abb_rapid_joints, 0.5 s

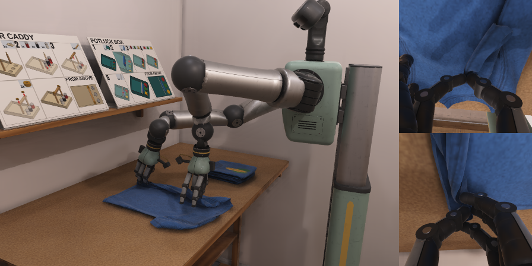R joints 57 -16 -40 39 -53 -75 10, 670 107 836, 31 -5 -95, 14 99 -1, 0, tips 0 -2 144, 23 2 144, 0 15 149, -23 -6 143. L joints 104 42 -125 128 -66 -8 -106, 390 217 857, 1 5 -100, -14 -99 -5, 0, tips 0 11 144, 23 -78 145, 0 -6 144, -23 -77 145. Torso joints 734. Base. Camera -13 1365 1363, 33 -92 -22, -94 -34 4
T_ROB_R: MoveAbsJ [57.4,-16.3,-40.4,39.1,-53.2,-74.9,10.3], vmax, fine, tool0;
T_ROB_R: g_MoveTo 0.0;
T_ROB_R: Set_thumb [0.0,-2.3,143.5];
T_ROB_R: Set_index [23.0,1.6,143.7];
T_ROB_R: Set_middle [0.0,14.7,148.8];
T_ROB_R: Set_ring [-23.0,-6.5,143.1];
T_ROB_L: MoveAbsJ [103.9,41.9,-125.1,128.3,-65.9,-8.1,-106.1], vmax, fine, tool0;
T_ROB_L: g_MoveTo 0.0;
T_ROB_L: Set_thumb [0.0,10.7,144.2];
T_ROB_L: Set_index [23.0,-78.2,145.1];
T_ROB_L: Set_middle [0.0,-6.0,143.6];
T_ROB_L: Set_ring [-23.0,-77.3,145.1];
Set_torso [734.1];
Set_base [0.0,0.0,0.0];

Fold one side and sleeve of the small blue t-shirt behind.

T_ROB_R: MoveAbsJ [57.9,-16.9,-42.4,37.7,-50.9,-73.8,9.5], vmax, fine, tool0;
T_ROB_R: Set_thumb [0.0,10.2,135.9];
T_ROB_R: Set_index [23.0,0.9,142.7];
T_ROB_R: Set_middle [0.0,-1.4,142.7];
T_ROB_R: Set_ring [-23.0,-6.6,143.1];
T_ROB_L: MoveAbsJ [101.1,44.8,-125.1,126.9,-64.9,-10.6,-110.4], vmax, fine, tool0;
T_ROB_L: Set_thumb [0.0,0.3,139.7];
T_ROB_L: Set_index [23.0,-77.8,145.3];
T_ROB_L: Set_middle [0.0,6.9,137.7];
T_ROB_L: Set_ring [-23.0,-77.7,145.2];
Set_base [-0.1,0.1,0.0];
